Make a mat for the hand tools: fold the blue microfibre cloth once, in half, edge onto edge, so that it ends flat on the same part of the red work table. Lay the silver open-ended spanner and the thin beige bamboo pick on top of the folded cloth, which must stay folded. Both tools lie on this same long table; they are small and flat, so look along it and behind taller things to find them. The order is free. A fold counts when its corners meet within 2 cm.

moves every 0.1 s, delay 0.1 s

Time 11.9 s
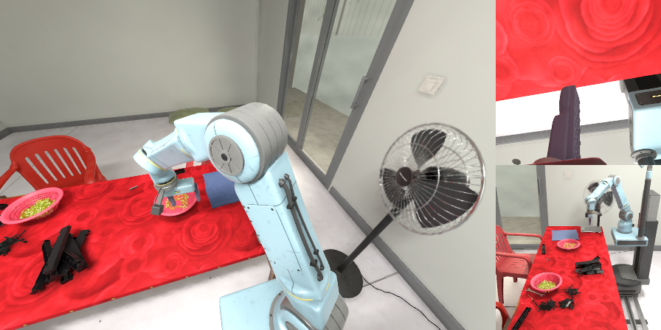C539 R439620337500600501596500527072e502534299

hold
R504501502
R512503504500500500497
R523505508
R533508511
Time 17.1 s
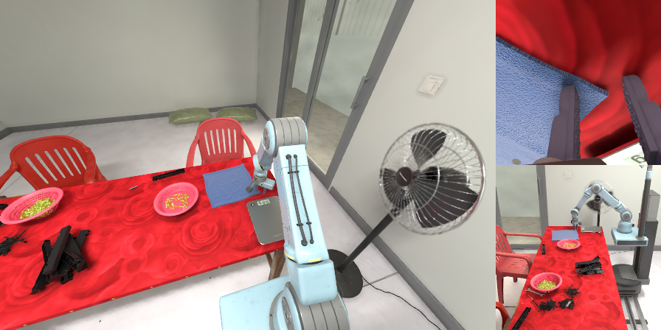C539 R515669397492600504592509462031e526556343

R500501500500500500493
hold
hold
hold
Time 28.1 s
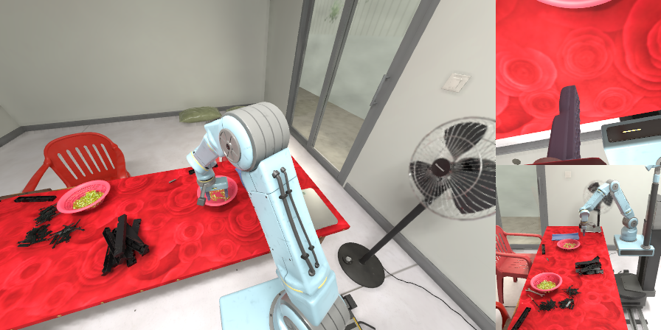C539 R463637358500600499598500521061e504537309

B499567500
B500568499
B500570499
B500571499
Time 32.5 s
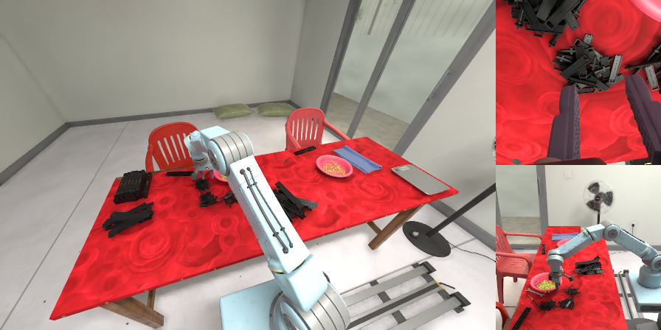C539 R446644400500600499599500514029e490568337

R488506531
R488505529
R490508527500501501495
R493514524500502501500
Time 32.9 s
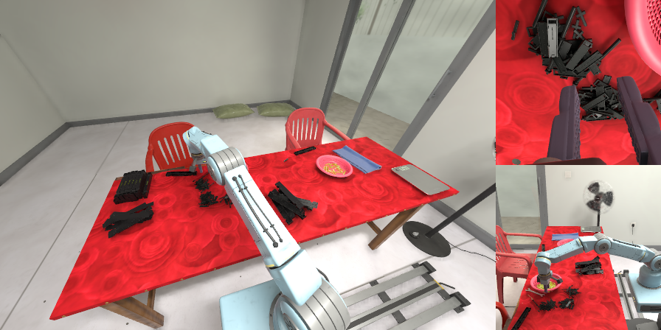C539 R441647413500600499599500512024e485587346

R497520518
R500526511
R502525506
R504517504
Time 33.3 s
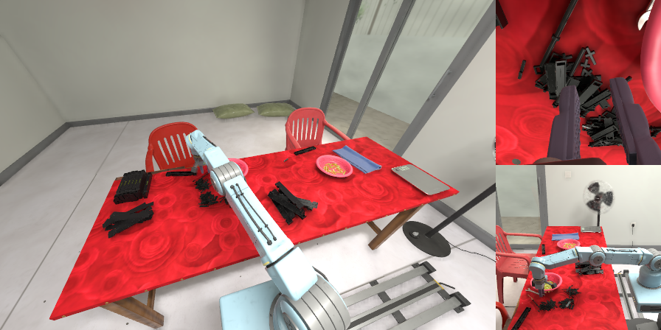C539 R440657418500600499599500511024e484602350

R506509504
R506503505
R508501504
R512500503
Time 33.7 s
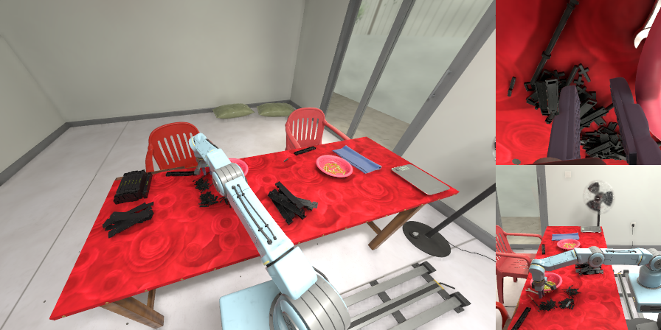C539 R443659420500600500599500511024e485603351

R515499503
R516500503
R517500502
R518499502
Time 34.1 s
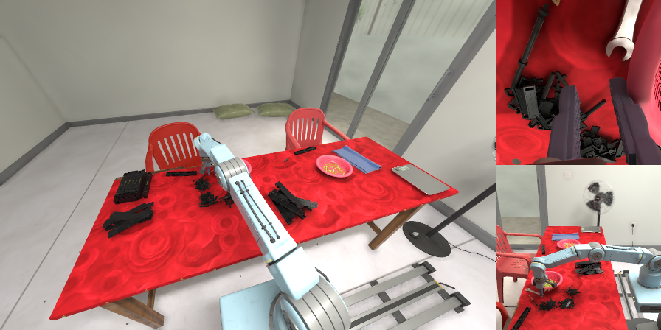C539 R449659421500600500599500511024e489597351

R518499501
R517500501
R517500502
R517500502
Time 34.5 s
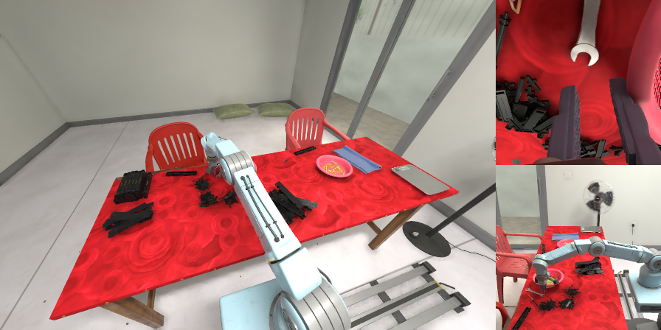C539 R457659422500600500599500511024e493591352

R517500501
R517500502
R516499502
R515500502
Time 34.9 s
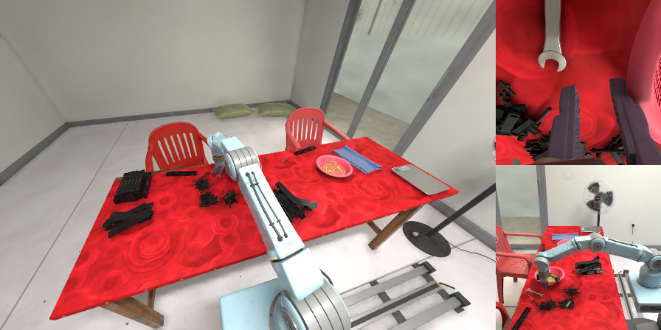C539 R464659423500600500599500511024e497586352

R514500501
R511500501
R507499501
hold
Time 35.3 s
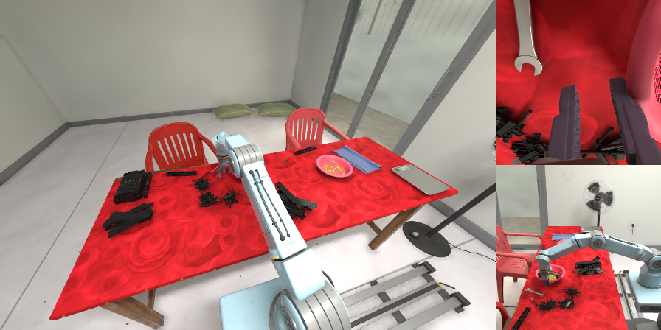C539 R470659423500600500599500511024e501584353

hold
hold
R497500502502502499500
R494501505504504499500
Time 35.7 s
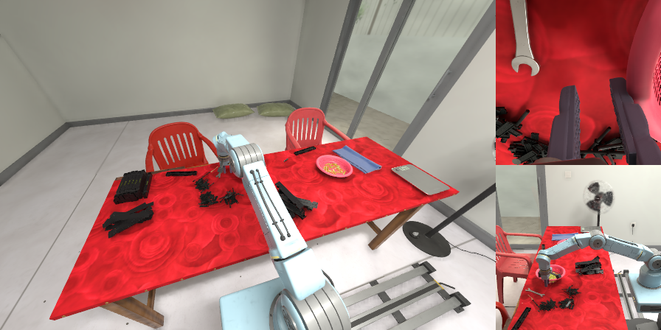C539 R470659424500600500599500511024e501583353

R489501509507506499500
R487500512509509498500
R484500514510510498500
R483500515511510498500
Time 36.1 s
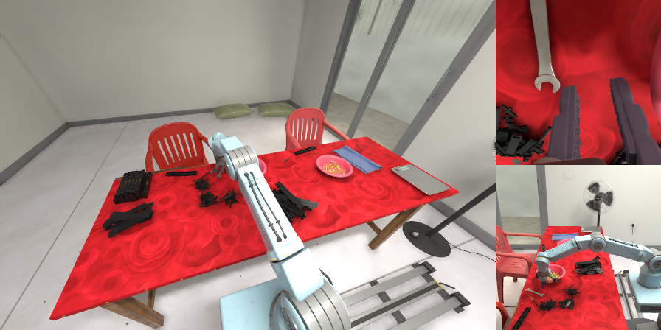C539 R464659429503599513600497498024e495586351

R484500516511511497500
R485501515511510497500
R488507513509508498500
R492512512506506499500
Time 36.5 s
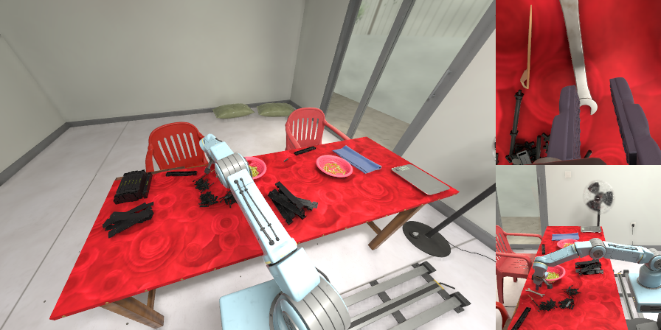C539 R458660434510596526599495484024e489592350

R498515509503503500500
R501514506
R501508503501500500500
hold
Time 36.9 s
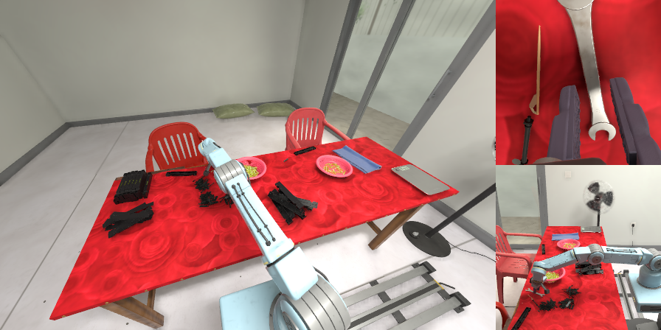C539 R457665438511595529598495479024e487600351

hold
hold
hold
R501502501
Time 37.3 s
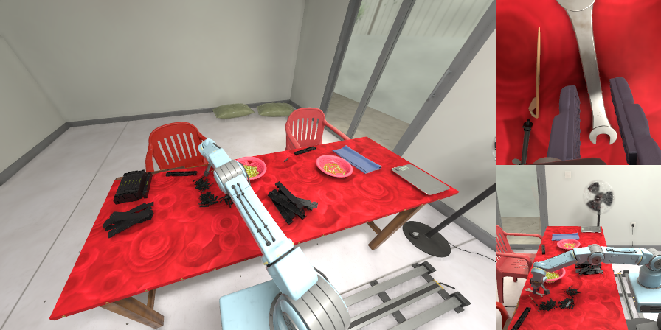C539 R457666438511595530598495479024e487601351

R502504502499501500500
R503504503
R502505503
R501505502
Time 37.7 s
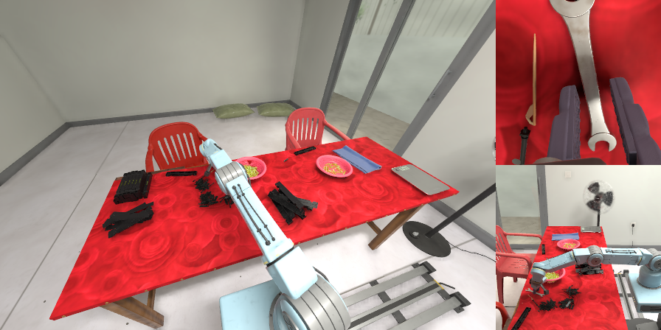C539 R458667439511595529598495478024e488603352

R501505501
R501505501
R500500500
hold
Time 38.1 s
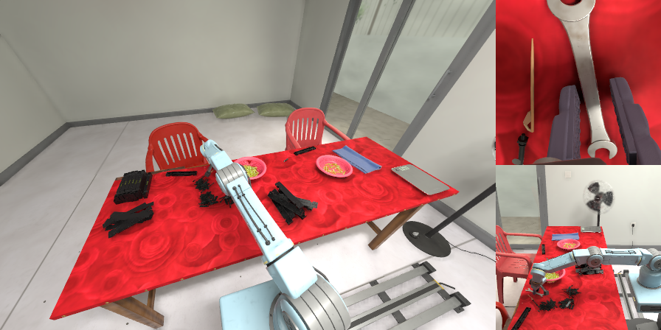C539 R458669440511595529598495479024e488605353

hold
hold
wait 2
R500500500500500500476
hold
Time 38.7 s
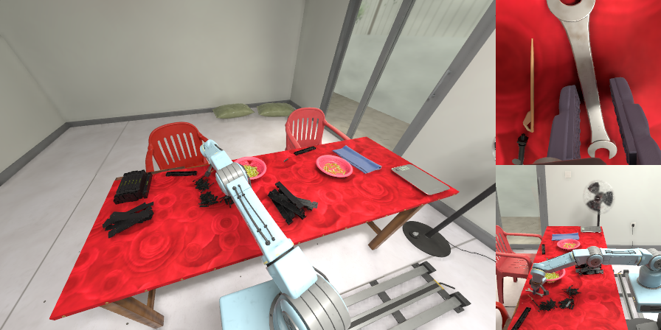C539 R458668439511595529598495479024e488605353

hold
hold
hold
R499494498
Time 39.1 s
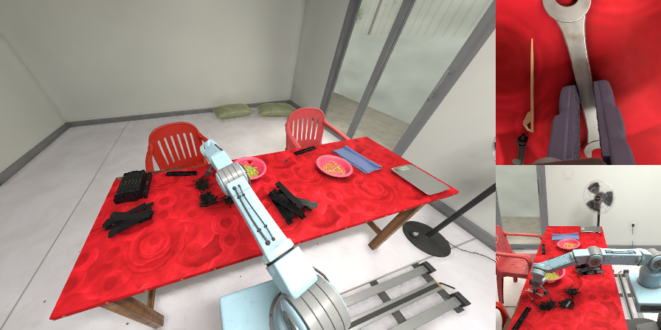C539 R458668439511595529598495479012e488605353

R498484495
R499470491
R502460486
R513457483
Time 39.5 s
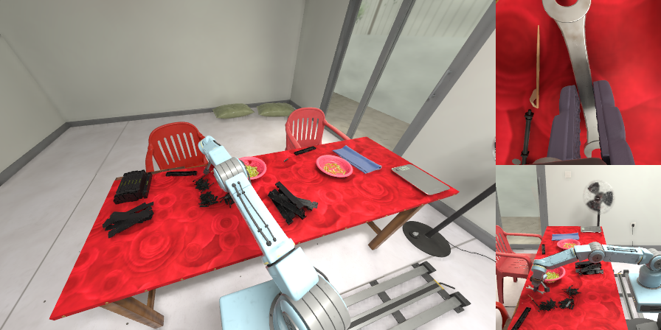C539 R458660436511595529598495479012e488597351

R528464482
R538474482
R543479482
R538484485
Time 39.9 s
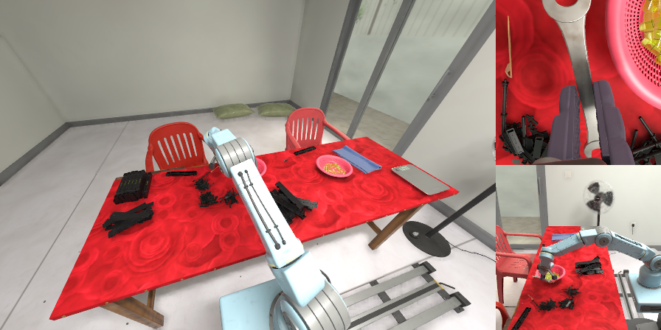C539 R471645429511595529598495479012e493574343

R529489489
R516494494
R506498498
hold
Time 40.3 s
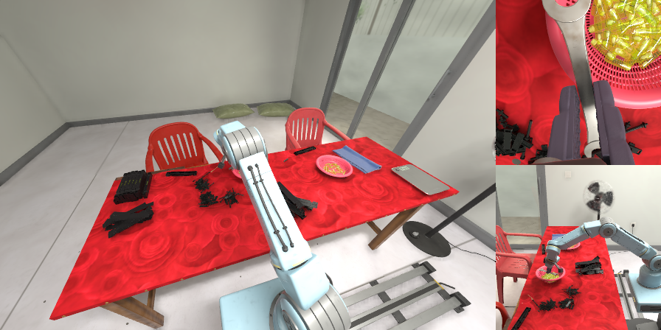C539 R482641425511595529598495479012e500562338

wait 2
R500500500 B500498500
B500492500
B500484500
B500476500
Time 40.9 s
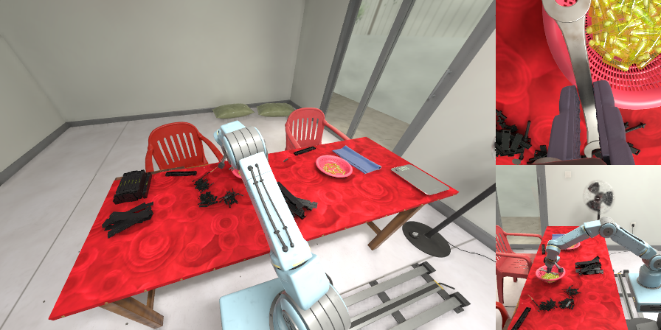C539 R482641424512595529598495479012e500562338

B501468501
B501461501
B500455501
B500449501
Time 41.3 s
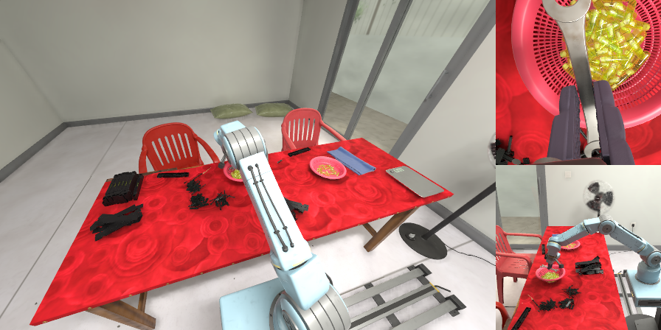C539 R482641424512595529598495479012e500562338

B501444501
B501440501
B500436500
B500435500
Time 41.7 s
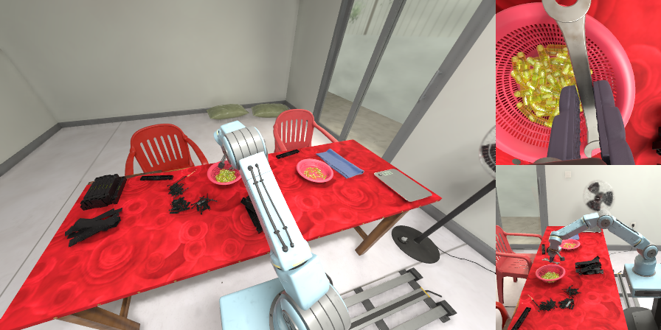C539 R482641424511595529598495479012e500562338

B501432501
B501433501
B500433501
B500434501
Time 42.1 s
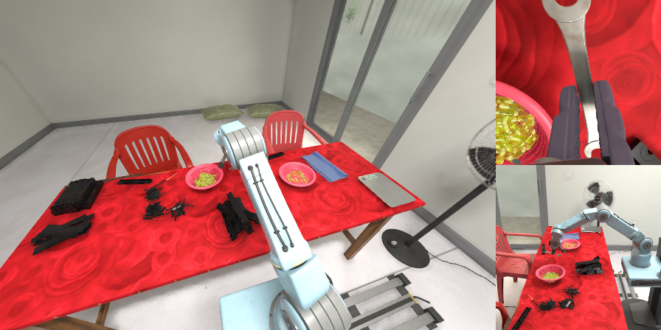C539 R482641424511595529598495479012e500562338

B500437501
B500439501
B500444501
B500448501
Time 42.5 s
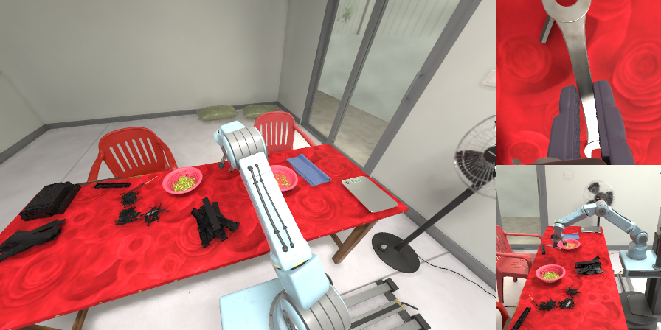C539 R482641425511595529598495479012e499562338

B500455501
B500461501
B500467500
B500475500
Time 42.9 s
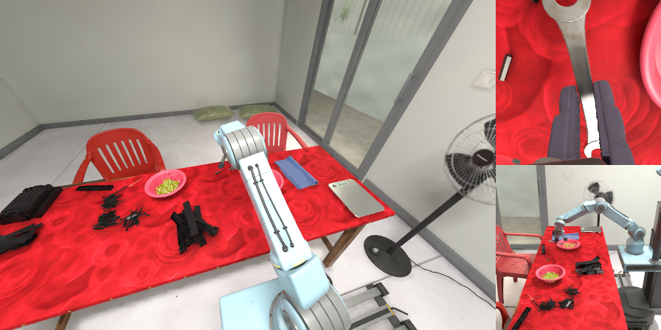C539 R482641424511595529598495479012e500562338

B500482500
B500490500
hold
hold
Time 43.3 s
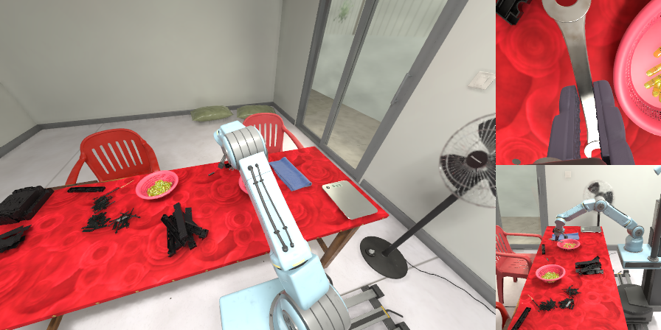C539 R482641424511595529598495479012e499562338

hold
hold
hold
R509501502500498500500
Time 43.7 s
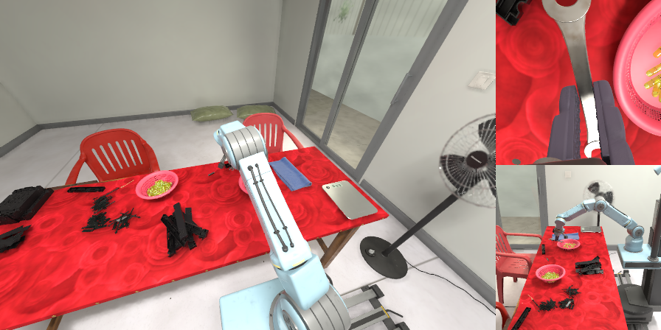C539 R482641424511595529598495479012e500562338

R519503504500496500500
R533505506500493500500
R543506508500490500500
R549507509500488501500
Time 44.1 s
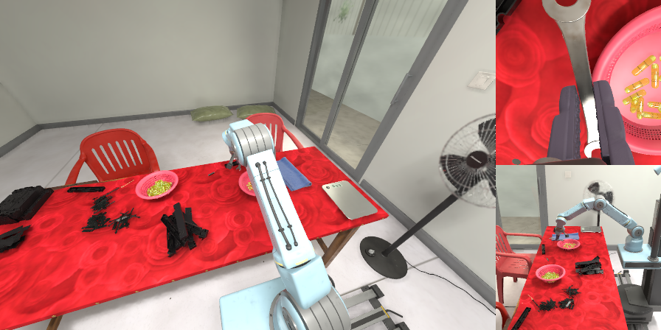C539 R493643427509595530599494487012e505561340

R551508509500488501500
R551508509500489500500
R552508510501489500500
R553508510501488500500
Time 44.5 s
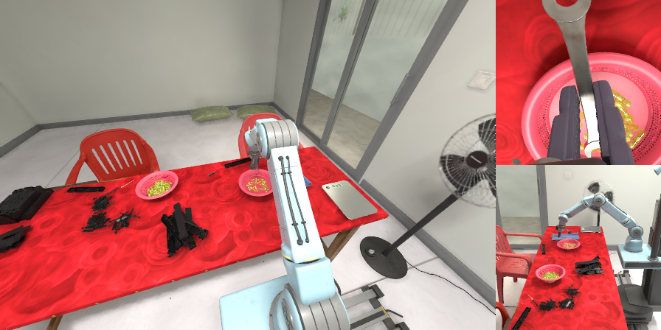C539 R515646431503595531600495505012e522559344

R552508509500488500500
R550508509500488500500
R552508510500488500500
R549509509500489501500
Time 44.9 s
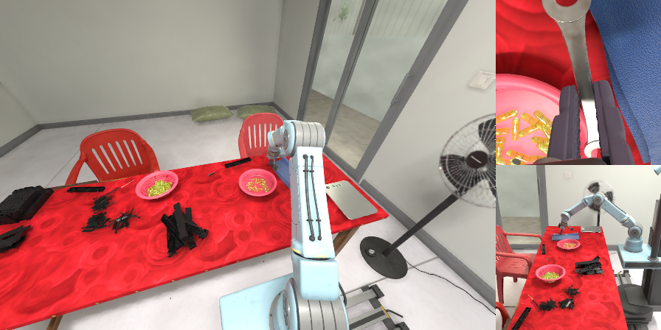C539 R541651436497595531596495526012e546563349

R545511508500490501500
R534519506501493500500
R520525504501497500500
R509525502500499500500
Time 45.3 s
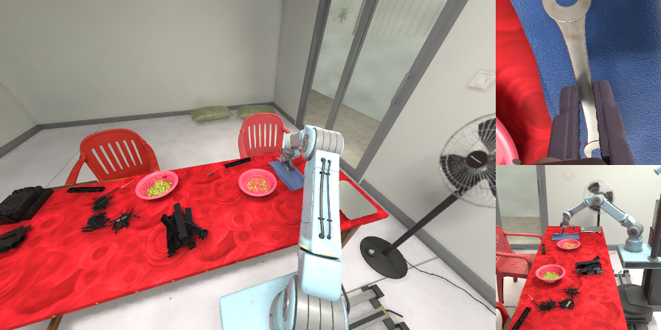C539 R556659439493595531593495536012e558571352

R505521501
R501516500
R500511500
R500506500
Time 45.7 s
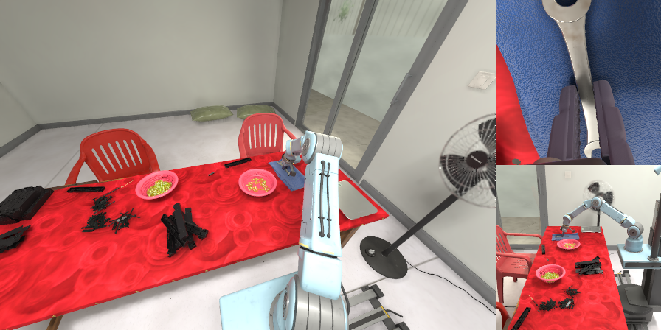C539 R557665439493595530593495536012e560575354

hold
hold
hold
R500501500500500500510
R500501500500500500509
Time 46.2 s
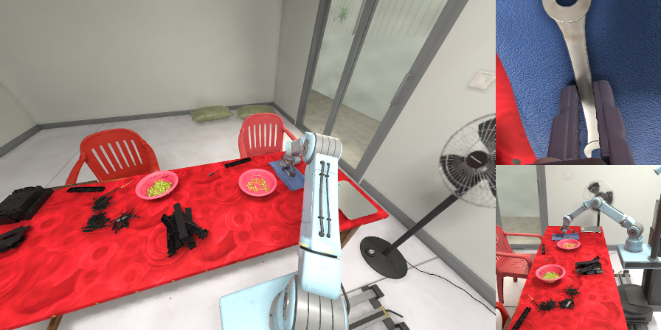C539 R557666439493595531593495536012e560575354

hold
hold
R500499500
R499494500
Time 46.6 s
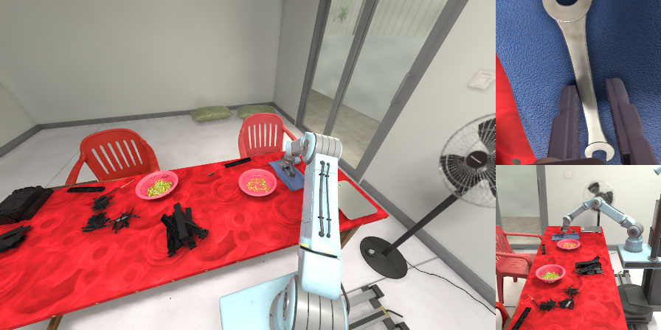C539 R557667439493595530593495536021e560575354

R498487500
R497477499
R497469499499499499500
R500467497497495498500
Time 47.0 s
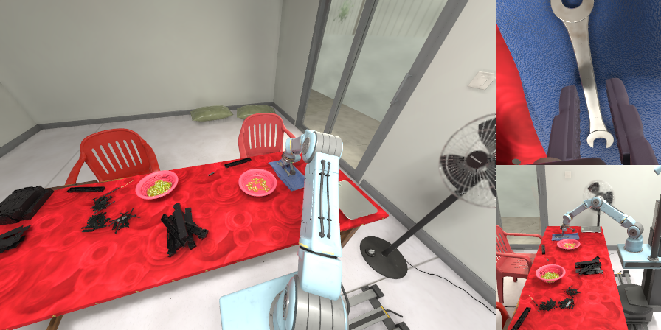C539 R556661439493595530593495536021e559572353

R503472496494490497497
R506479496491488497497
R506486496491488496500
R506489496491487496500
